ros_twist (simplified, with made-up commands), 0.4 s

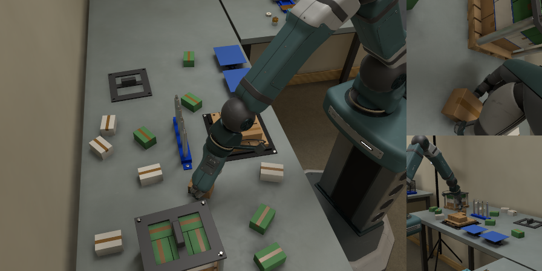R 599 3 24, 1 -38 -92, 82 53 -21, 23, tips 15 19 124, 15 71 125, 6 43 72. Base. Camera 826 483 769, -30 -62 -72, -90 44 -1

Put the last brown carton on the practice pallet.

twist: {linear: {x: -0.013, y: -0.015, z: 0.079}, angular: {x: 0.03, y: 0.01, z: -0.08}}
gripper: {position: 0.007}
thumb: {thumb_x: 0.002, thumb_y: 0.004, thumb_z: -0.001}
index: {index_x: 0.002, index_y: -0.002, index_z: 0.000}
middle: {middle_x: 0.000, middle_y: 0.000, middle_z: -0.007}
cmd_vel: {linear: {x: 0.000, y: 0.000}, angular: {z: 0.000}}
